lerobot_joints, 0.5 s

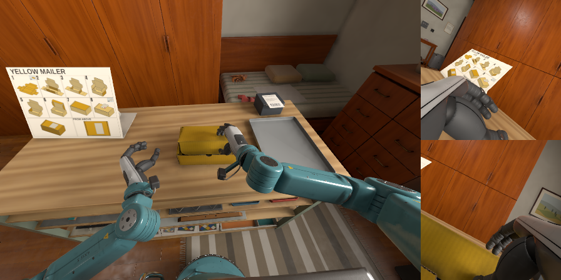R joints 49 39 -70 128 -14 -70 89, 506 -67 930, 51 32 -80, 85 -3 53, 47, tips 14 16 124, 21 78 125, 4 78 126. L joints 14 32 -52 133 -58 -82 144, 467 170 958, 91 -33 -25, -38 -91 -19, 32, tips 15 -24 125, 21 -70 126, 4 -70 126. Torso joints 279. Base. Head -4 48. Camera 157 -5 1332, 67 -5 -74, -7 -100 0
{"right_j1.pos": 49.1, "right_j2.pos": 38.6, "right_j3.pos": -70.5, "right_j4.pos": 128.1, "right_j5.pos": -14.1, "right_j6.pos": -70.1, "right_j7.pos": 88.5, "right_grip.pos": 49, "right_thumb_x.pos": 14.4, "right_thumb_y.pos": 16.3, "right_thumb_z.pos": 124.2, "right_index_x.pos": 20.9, "right_index_y.pos": 77.9, "right_index_z.pos": 125.2, "right_middle_x.pos": 4.1, "right_middle_y.pos": 78.5, "right_middle_z.pos": 125.6, "left_j1.pos": 13.8, "left_j2.pos": 32.4, "left_j3.pos": -52.2, "left_j4.pos": 132.6, "left_j5.pos": -57.7, "left_j6.pos": -81.8, "left_j7.pos": 143.9, "left_grip.pos": 33, "left_thumb_x.pos": 15.3, "left_thumb_y.pos": -23.7, "left_thumb_z.pos": 124.6, "left_index_x.pos": 21.4, "left_index_y.pos": -70.3, "left_index_z.pos": 125.8, "left_middle_x.pos": 3.8, "left_middle_y.pos": -70.2, "left_middle_z.pos": 125.6, "t1.pos": 279.0, "forward.pos": 0.0, "left.pos": 0.0, "turn_left.pos": 0.0, "pan.pos": -4.0, "tilt.pos": 48.1}

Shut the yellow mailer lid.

{"right_j1.pos": 57.1, "right_j2.pos": 37.2, "right_j3.pos": -64.5, "right_j4.pos": 127.8, "right_j5.pos": 18.4, "right_j6.pos": -79.8, "right_j7.pos": 83.5, "right_grip.pos": 47, "right_thumb_x.pos": 15.0, "right_thumb_y.pos": 15.6, "right_thumb_z.pos": 124.2, "right_index_x.pos": 20.9, "right_index_y.pos": 77.9, "right_index_z.pos": 125.2, "right_middle_x.pos": 4.0, "right_middle_y.pos": 74.2, "right_middle_z.pos": 124.9, "left_j1.pos": 13.8, "left_j2.pos": 32.3, "left_j3.pos": -52.1, "left_j4.pos": 132.7, "left_j5.pos": -57.7, "left_j6.pos": -81.8, "left_j7.pos": 143.9, "left_grip.pos": 33, "left_thumb_x.pos": 15.4, "left_thumb_y.pos": -23.7, "left_thumb_z.pos": 124.7, "left_index_x.pos": 21.6, "left_index_y.pos": -70.9, "left_index_z.pos": 125.4, "left_middle_x.pos": 3.7, "left_middle_y.pos": -70.1, "left_middle_z.pos": 125.6, "t1.pos": 278.7, "forward.pos": 0.0, "left.pos": 0.0, "turn_left.pos": 0.0, "pan.pos": -3.9, "tilt.pos": 48.1}
